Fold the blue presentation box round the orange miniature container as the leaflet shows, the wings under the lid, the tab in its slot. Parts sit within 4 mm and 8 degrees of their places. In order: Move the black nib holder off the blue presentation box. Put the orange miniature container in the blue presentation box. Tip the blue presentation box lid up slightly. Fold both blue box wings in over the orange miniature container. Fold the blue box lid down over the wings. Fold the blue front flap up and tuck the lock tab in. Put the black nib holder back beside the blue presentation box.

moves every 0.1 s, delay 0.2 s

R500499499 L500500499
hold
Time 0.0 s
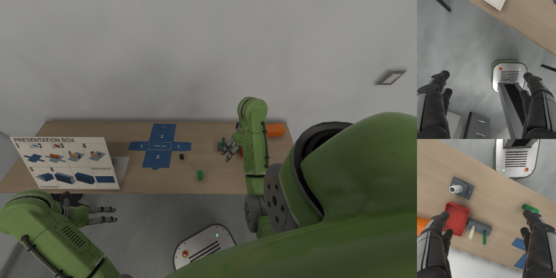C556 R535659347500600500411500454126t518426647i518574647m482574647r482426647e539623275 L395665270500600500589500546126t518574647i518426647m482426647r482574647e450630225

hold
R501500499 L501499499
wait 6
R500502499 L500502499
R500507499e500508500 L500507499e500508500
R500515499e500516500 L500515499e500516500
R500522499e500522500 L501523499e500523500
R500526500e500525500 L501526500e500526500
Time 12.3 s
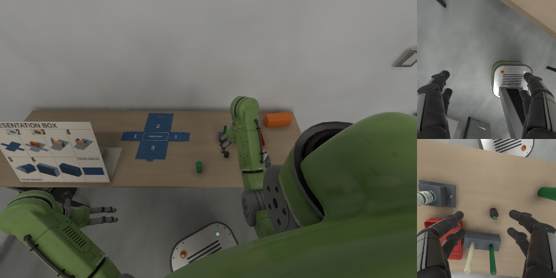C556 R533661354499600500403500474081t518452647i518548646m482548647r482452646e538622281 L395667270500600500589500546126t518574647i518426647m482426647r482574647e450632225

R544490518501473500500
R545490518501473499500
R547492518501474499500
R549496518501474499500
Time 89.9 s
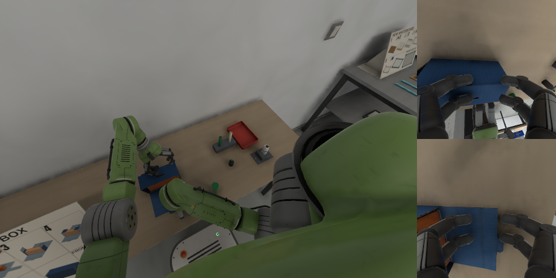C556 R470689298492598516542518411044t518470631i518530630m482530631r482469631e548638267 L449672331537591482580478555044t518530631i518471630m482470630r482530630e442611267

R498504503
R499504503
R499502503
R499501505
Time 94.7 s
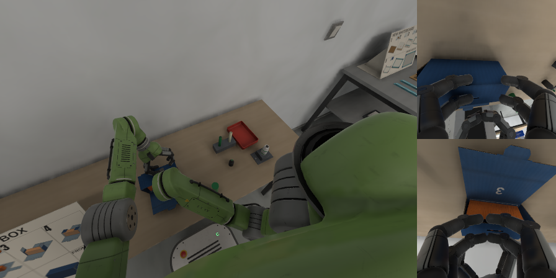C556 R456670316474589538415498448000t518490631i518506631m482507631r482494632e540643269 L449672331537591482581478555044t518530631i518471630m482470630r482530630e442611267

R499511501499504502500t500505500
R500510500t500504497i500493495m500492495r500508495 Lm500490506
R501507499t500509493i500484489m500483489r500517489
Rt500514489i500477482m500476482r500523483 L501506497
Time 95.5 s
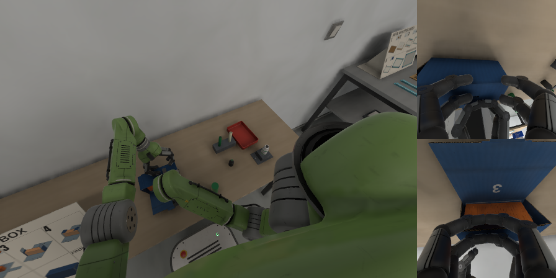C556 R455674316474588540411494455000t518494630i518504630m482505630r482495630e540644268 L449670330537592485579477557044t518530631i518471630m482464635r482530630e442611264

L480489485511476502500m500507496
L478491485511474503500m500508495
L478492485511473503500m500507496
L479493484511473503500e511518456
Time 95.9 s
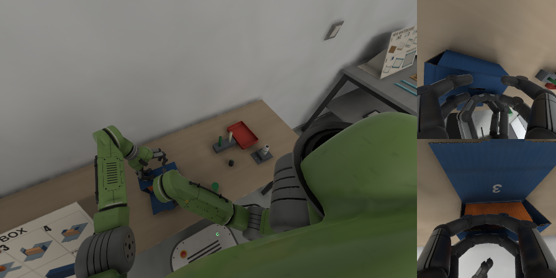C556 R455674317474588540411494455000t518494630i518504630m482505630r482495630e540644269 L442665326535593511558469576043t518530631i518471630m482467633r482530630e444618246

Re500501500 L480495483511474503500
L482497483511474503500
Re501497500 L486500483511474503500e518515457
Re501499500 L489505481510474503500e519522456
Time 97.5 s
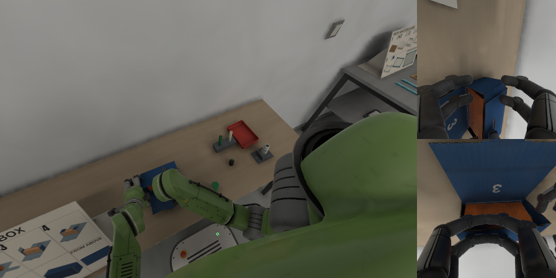C556 R455673317474588540411494455000t518494630i518504630m482505630r482495630e540642269 L426674307471572563468431565044t518530631i518471630m482470631r482530630e456630191

hold
hold
hold
L500501500
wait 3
L498496504500500501500
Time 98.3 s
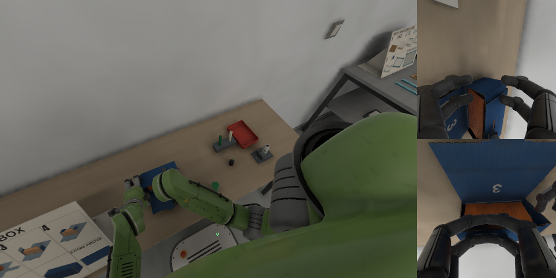C556 R455673317474588540411494455000t518494630i518504630m482505630r482495630e540642269 L426674307471572563468431565044t518530631i518471630m482470631r482530630e456630192

L495493507499500501500
Re501499500 L494494509e501508512
L495497510e501509512
L495499510e500506511
L496500510e500504511
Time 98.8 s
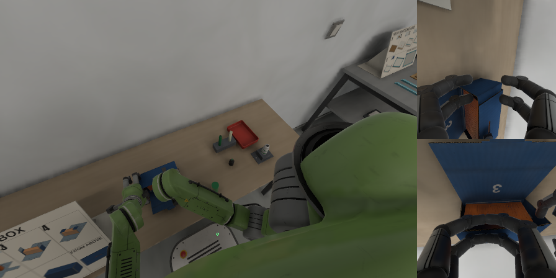C556 R455672317474588540411494455000t518494630i518504630m482505630r482495630e540641269 L424672310470572562469431565044t518530631i518471630m482470631r482530630e456632196

L497500508
L499500506
hold
L502500500
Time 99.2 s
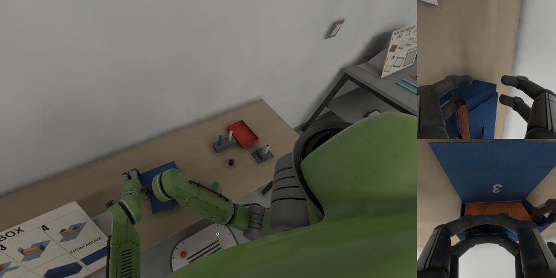C556 R455672317474588540411494455000t518494630i518504630m482505630r482495630e540641269 L422672313470572562469431565044t518530631i518471630m482470631r482530630e456633200

L503500498
hold
L502500499
L502500499
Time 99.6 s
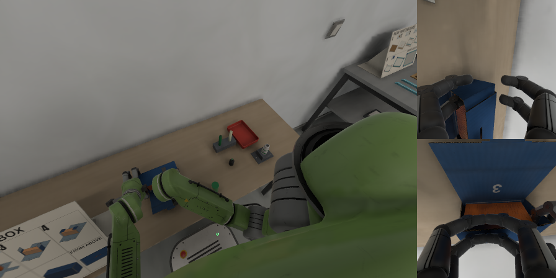C556 R455672317474588540411494455000t518494630i518504630m482505630r482495630e540641269 L423672314470572562469431565044t518530631i518471630m482470631r482530630e456633199

L502500499
L502499499
L501499499
hold
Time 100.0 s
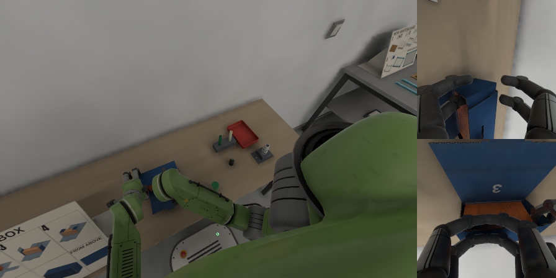C556 R455672317474588540411494455000t518494630i518504630m482505630r482495630e540641269 L424672313470572562469431565044t518530631i518471630m482470631r482530630e455633199

hold
L502500496500501500500
L503501491501501501500
L504501486
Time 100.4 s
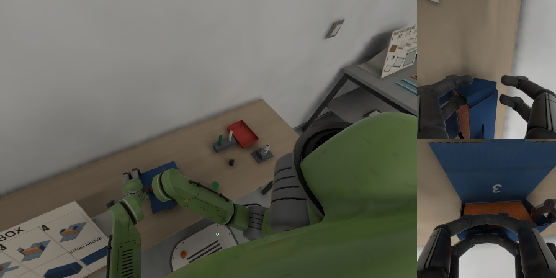C556 R455672317474588540411494455000t518494630i518504630m482505630r482495630e541641269 L424672312471572563469431565044t518530631i518471630m482470631r482530630e456633198

Re501499500 L503501485e502500484
Re501498500 L497501486e506502488
Re501498500 L490501490e510503494
L486501495
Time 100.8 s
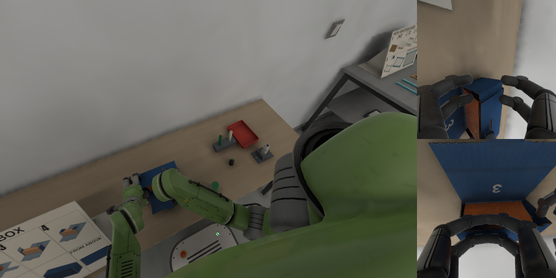C556 R455672317474588540411494455000t518494630i518504630m482505630r482495630e541640269 L424672307470571563470430565044t518530631i518471630m482470631r482530630e457632192

L485500502
L488500508
L493500513
L499500513
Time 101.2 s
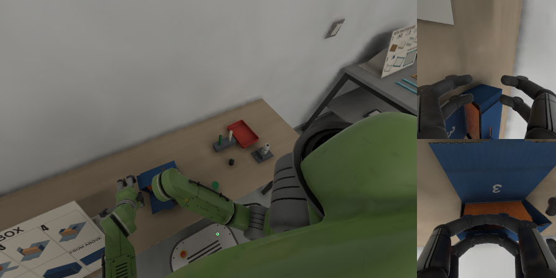C556 R455672317474588540411494455000t518494630i518504630m482505630r482495630e541640269 L419672307470571563470430565044t518530631i518471630m482470631r482530630e460633194

L504499510
L507499505
L508500504
L508500503
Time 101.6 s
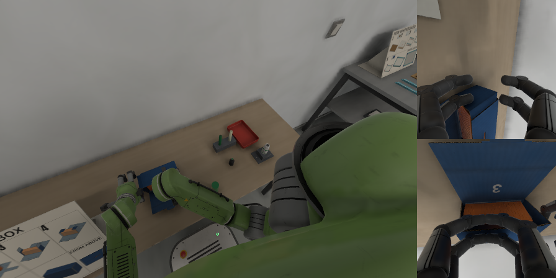C556 R455672317474588540411494455000t518494630i518504630m482505630r482495630e541640269 L420672311470572563470430565044t518530631i518471630m482470631r482530630e458634197

L506500502
L504500501
Lm500499500
L500500500
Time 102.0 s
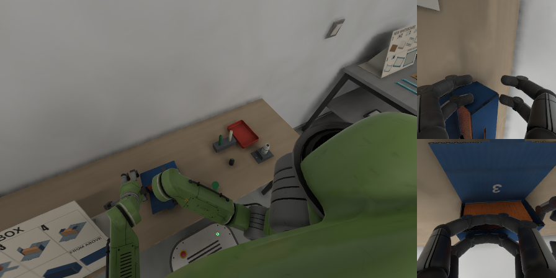C556 R455672317474588540411494455000t518494630i518504630m482505630r482495630e541640269 L422672312470571563470430565044t518530631i518471630m482471631r482530630e457634197

L498500499
hold
hold
hold
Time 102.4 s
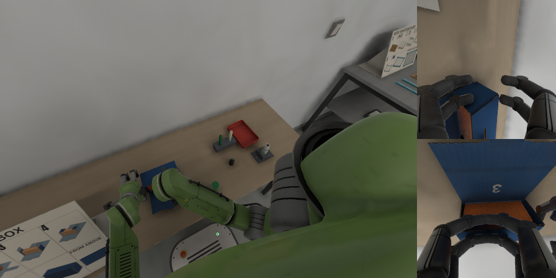C556 R455672317474588540411494455000t518494630i518504630m482505630r482495630e541640269 L421672311470572563470430565044t518530631i518471630m482470631r482530630e457634197

L501497500500499499500
L502494501499498499500
L503494502
L504495502
L504497502m500503499
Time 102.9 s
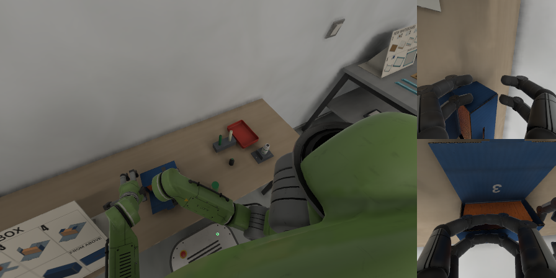C556 R455672317474588540411494455000t518494630i518504630m482505630r482495630e541640269 L422670312470572562469431565044t518530631i518471630m482468631r482530630e457634198

L502497501
L497493499500502500500
L493487498499505500500m500503499
L495480501496512501500
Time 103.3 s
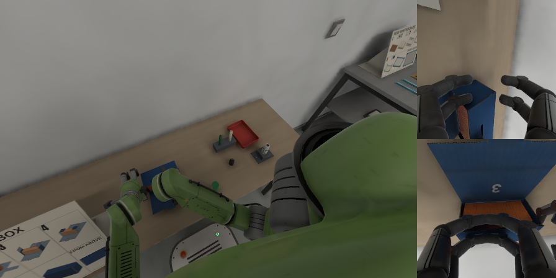C556 R455672317474588540411494455000t518494630i518504630m482505630r482495630e541640269 L422669312470572562469431565044t518530631i518471630m482469631r482530630e457634198

Re501499500 L502476507493519502500m500499500e502501523
Re500504500 L509481512491524503500m500499500e499501517
Re500504500 L513490515490527503500e492501533
L514497515489528502500
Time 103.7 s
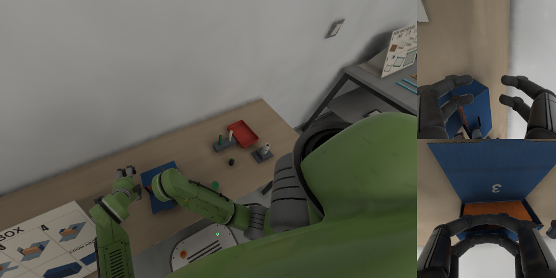C556 R455672317474588540411494455000t518494630i518504630m482505630r482495630e541640269 L422661313481576563485435574044t518530631i518471630m482471630r482530630e458634205

L515498516489528502500
L516501515489527502500
L517501516490527503500
L517502516490528503500
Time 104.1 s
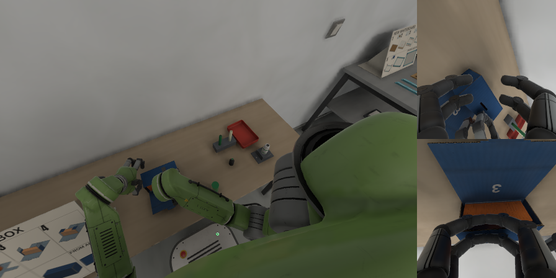C556 R455672317474588540411494455000t518494630i518504630m482505630r482495630e541641269 L428660319502585553519447583044t518530631i518471630m482470630r482530630e453633220

L516502516490528502500
L515502515490527502500
L516503514490527503500
L514507510491524503500
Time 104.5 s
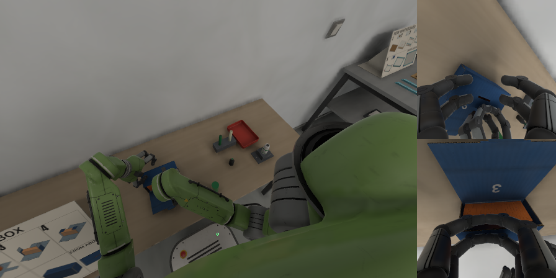C556 R455672317474588540411494455000t518494630i518504630m482505630r482495630e541641269 L436661325517592536553460575044t518530631i518471630m482470630r482530630e447629236

L511512505492520502500
L506514501495514501500
L503512500497508500500
L502511499499504500500
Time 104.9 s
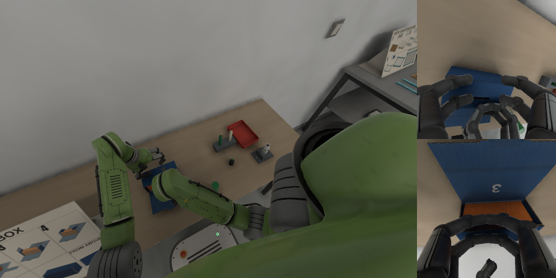C556 R455672317474588540411494455000t518494630i518504630m482505630r482495630e541641269 L441665328522596518576471559044t518530631i518471630m482470630r482530630e446625245

R501503499 L501509499
R503496496 L501507499
R504489491 Lm500499503
R506490479498500498500 Lm500498504
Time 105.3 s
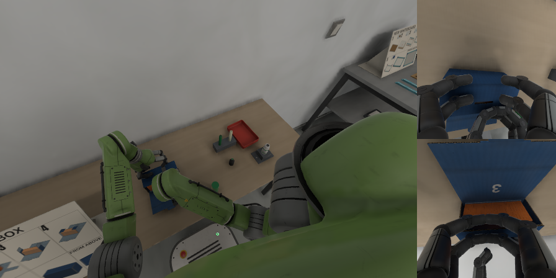C556 R455672317474588540411494455000t518494630i518504630m482505630r482495630e541641269 L441669329523596515579473555044t518530631i518471630m482472628r482530630e446625247

R508499466496500495500 Lm500497504
R510507455495501494500 Lm500497505
R510510452495501494500
R509516457496500495500 Lm500496506
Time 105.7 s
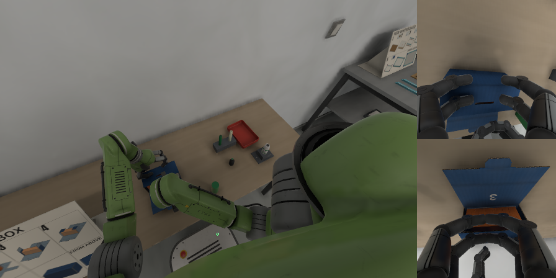C556 R458670306478590537411496455000t518494630i518504630m482505630r482495630e543639269 L441669329523596515579473555044t518530631i518471630m482472628r482530630e446625247

R507521465497500496500
R505525478498500497500 Lm500495506
R504526490 Lm500495506
R502522497
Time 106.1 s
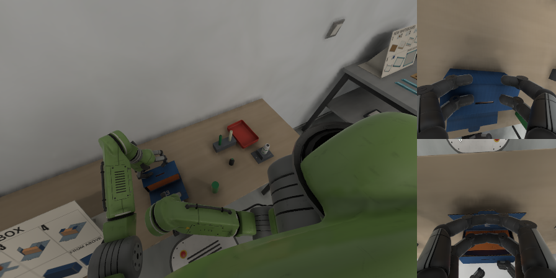C556 R462677289484593533410500456000t518494630i518504630m482505630r482495630e546640270 L441668329522596515579473555044t518530631i518471630m482472629r482530630e446625247

R500516499 Lm500494506
R500509500499500500500
hold
Lm500493505
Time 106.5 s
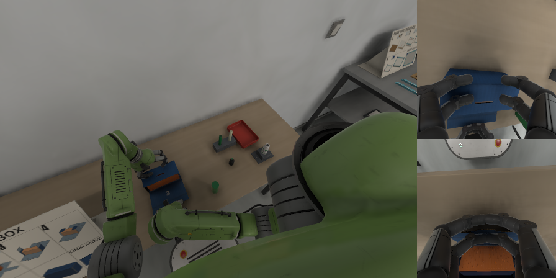C556 R462685288485593532410501456000t518494630i518504630m482505630r482495630e547641270 L441668329522596515579473555044t518530631i518471630m482471630r482530630e445625247

hold
R500500501
R498501506498500500500
R496503510495500499500 L501508499m500492505
R496503509489501495500 Lm500492506
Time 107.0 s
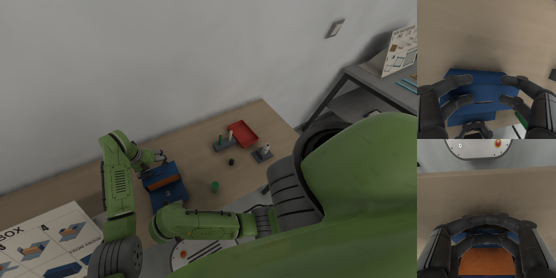C556 R462686289485594531410500456000t518494630i518504630m482505630r482495630e546641270 L441668329522596514579473555044t518530631i518471630m482471630r482530630e445625247

R498502505483501492500
R499501503481500491500t500513490i500479484m500478483r500522484
R499502502481499491500t500515489i500477482m500476481r500524482
R498503502483500492500 Lm500491505
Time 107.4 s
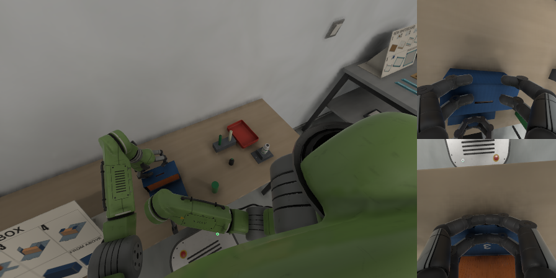C556 R461687290495599511410500457000t518494630i518504630m482505630r482495630e538641270 L441668329522596515579473555044t518530631i518471630m482471630r482530630e445625247

R498503503485500493500 Lm500491506
R499503503489500495500 Lm500490506
R498502504493500497500
R498501505
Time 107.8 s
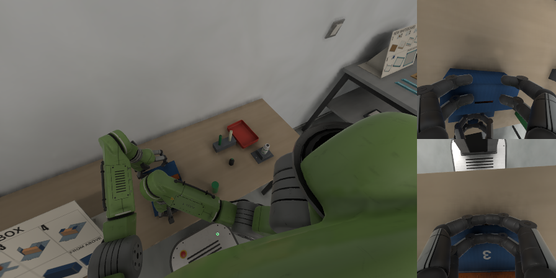C556 R461688290504599490410500457000t518494630i518504630m482505630r482495630e530639273 L441668329522596514579473555044t518530631i518471630m482471630r482530630e445625247

R497500507
R497501508t501513490i500479484m500478483r500522484 Lm500490506
R497502508t501510493i500483488m500482488r500518488 Lm500489506
R497502507503500501500t500511492i500482487m500481487r500519487
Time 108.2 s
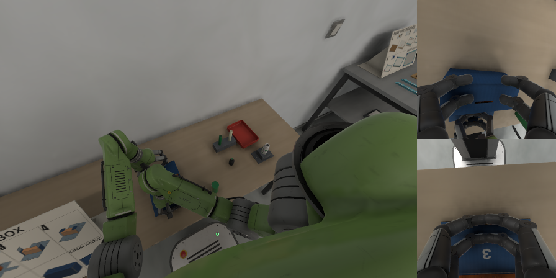C556 R460688292505599487410499457000t518494630i518504630m482505630r482495630e527638274 L441668329522596514579473555044t518530631i518471630m482471630r482530630e445625247

R497504506507500503500t500513491i500480485m500479485r500521485
R498504504511500504500t500514489i500478482m500477482r500523482
R500503502512500505500t500515488i500477481m500476481r500524481 Lm500489506
R503493497508500504500
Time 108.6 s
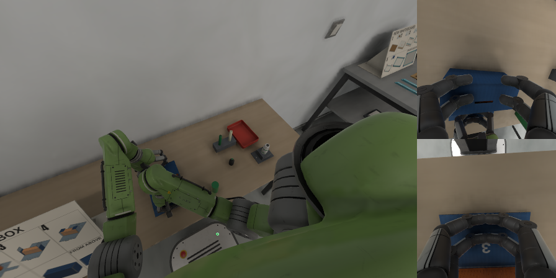C556 R458689295502600496410500457000t519494630i518504630m482505630r482495630e529640273 L441668329522596514579473555044t518530631i518471630m482471630r482530630e445625247

R506483491504500502500t499515489i500477482 Lm500488506
R509476482503500501500
R512478474503500501500
R512494473
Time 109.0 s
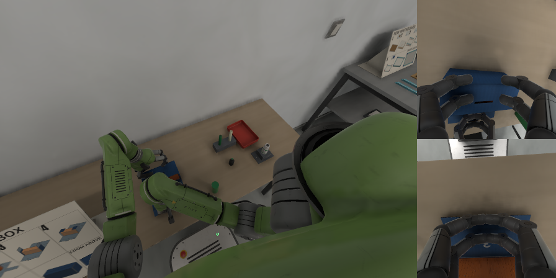C556 R461683291497600505410500457000t518494630i518504630m482505630r482495630e535639271 L441668329522596514579473555044t518530631i518471630m482470630r482530630e445625247

R510512478498500499500
R506523488496500498500
R502523496495500498500
R500515500
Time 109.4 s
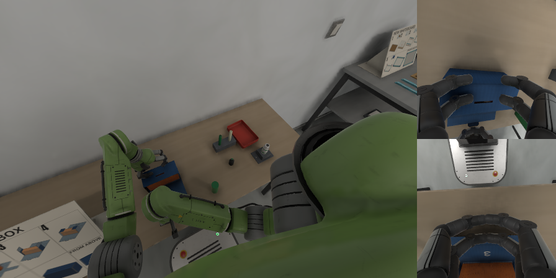C556 R465685282498600504410500457000t518494630i518504630m482505630r482495630e540640270 L441668329522596514579473555044t518530631i518471630m482470630r482530630e445625247

R501506500
Lm500488506
hold
R499500501
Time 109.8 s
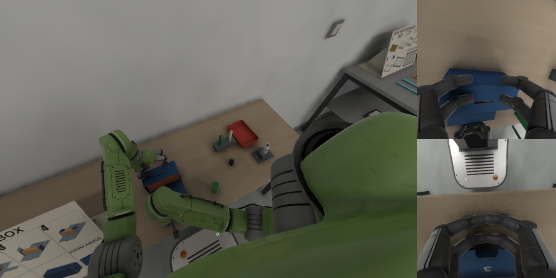C556 R465689282499600502410500457000t518494630i518504630m482505630r482495630e540641269 L441668329522596514579473555044t518530631i518471630m482470630r482530630e445625247

R498500504
R497499508501500500500 L500509499
R497498507506500502500 Lm500487505
R498497505512500505500 Lm500487506
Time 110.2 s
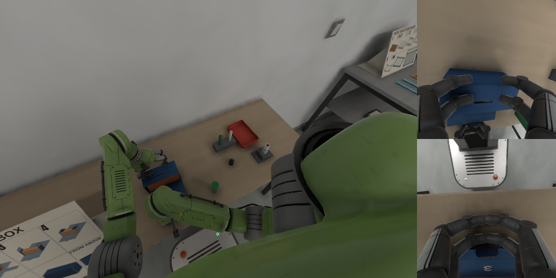C556 R464689284499600502410500457000t518494630i518504630m482505630r482495630e539641270 L441668329522596514579473555044t518530631i518471630m482470630r482530630e445625247

R498495504517500508500
R498493505519500509500
R498492506519500509500
R496490507518500508500
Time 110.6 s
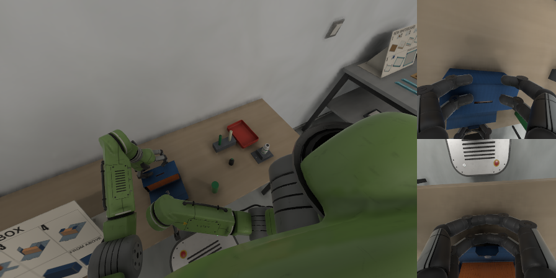C556 R463687286489597523410500457000t518494630i518504630m482505630r482495630e545642270 L441668329522596514579474555044t518530631i518471630m482470630r482530630e445625248

R494487511516500507500
R492484515515500507500 L500509498
R492481518513500507500
R492479519511500506500
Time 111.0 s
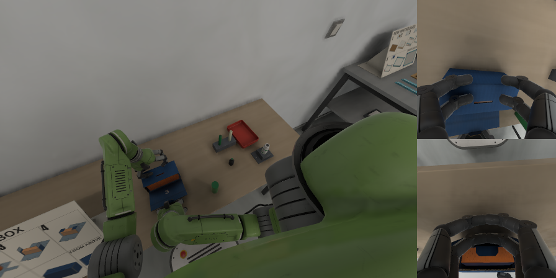C556 R461681291479586545410500457000t518494630i518504630m482505630r482495630e549642271 L441668329522596514579474555044t518530631i518471630m482470630r482530630e445625247

R491478520507500503500 Lm500487506
R490478522
R489480523500499501500
R489485523
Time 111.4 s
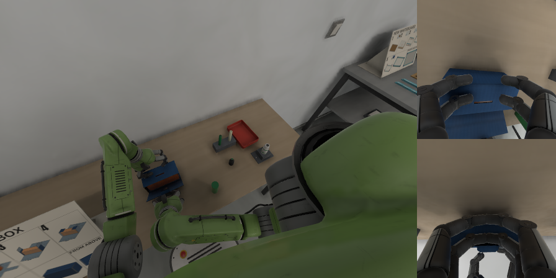C556 R457672299474580554410500457000t518494630i518504630m482505630r482495630e547642270 L441668329522596514579474555044t518530631i518471630m482470630r482530630e445625247

R490488521500499502500
R491490519499499502500
R492493516496498500500
R492496515492498498500
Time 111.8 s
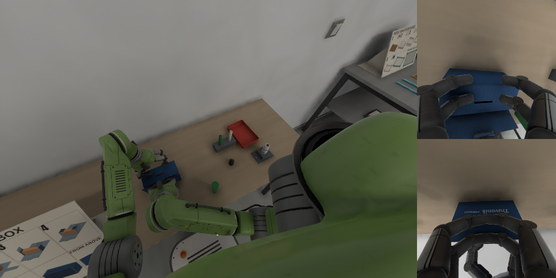C556 R453666308471580553411497455000t518494630i518504630m482505630r482495630e543642269 L441668329522596514579474555044t518530631i518471630m482470630r482530630e445625247

R494499513489499497500
R495500511487499496500
R495501510487499496500 Lm500486506
R496503508487499496500
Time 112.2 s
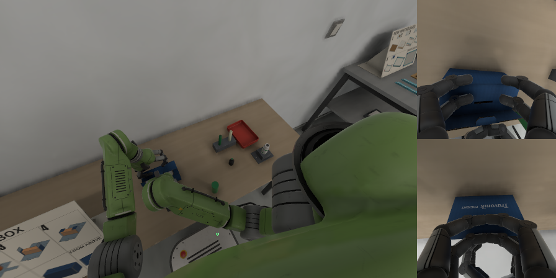C556 R450665313474588540411494454000t518494630i518504630m482505630r482495630e535640271 L441668329522596515579474555044t518530631i518471630m482470630r482530630e445625247

R498503505491499497500
hold
hold
hold
